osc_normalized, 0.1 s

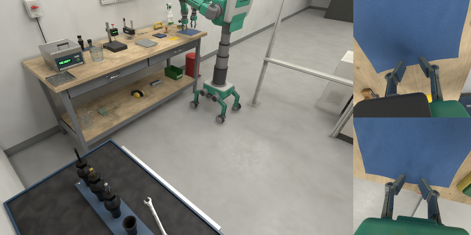R 580 -130 938, 0 0 -100, 99 12 0, 33. L 555 64 937, 0 0 -100, -99 -11 0, 33. Base. Camera -1220 2013 1694, 54 -56 -63, -71 -70 1

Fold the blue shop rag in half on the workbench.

[0.004, 0.001, -0.043, 0.000, 0.000, 0.000, 0.43, -0.006, 0.000, -0.045, 0.000, 0.000, 0.000, 0.43, 0.000, 0.000, 0.000]
